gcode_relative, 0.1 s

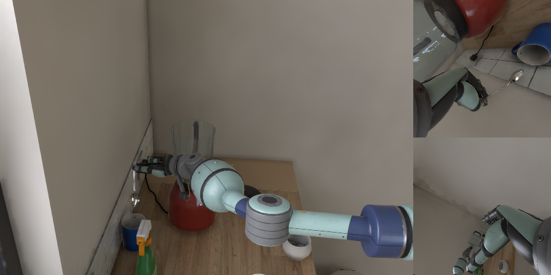R 421 -80 1398, -30 95 8, 95 31 -8, 96, tips 15 -12 123, 21 106 124, 4 106 125, -13 107 122. L 420 940 1172, 1 100 -3, -87 2 49, 0, tips 16 -41 124, 23 -53 125, 7 -52 124, -10 -43 56. Camera -649 676 1876, 88 5 -48, 7 -100 3

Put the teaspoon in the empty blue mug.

T2 G91 G1 X-0.2 Y-0.3 Z-10.2
T2 M100 (thumb) -0.5 -0.1 1.0
T2 M100 (index) 0.0 -1.7 1.2
